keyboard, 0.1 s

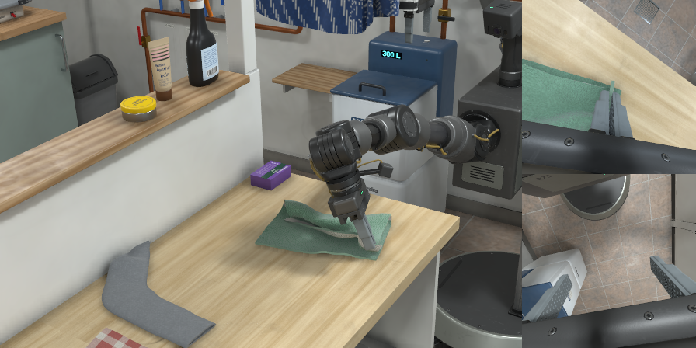R 425 673 2234, 0 100 0, -57 0 -82, 110. L 183 849 1383, 35 92 -17, -25 -8 -96, 3. Camera 879, -2 44 90, 100 4 0

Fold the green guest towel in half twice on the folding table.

L> a1 s2 z27
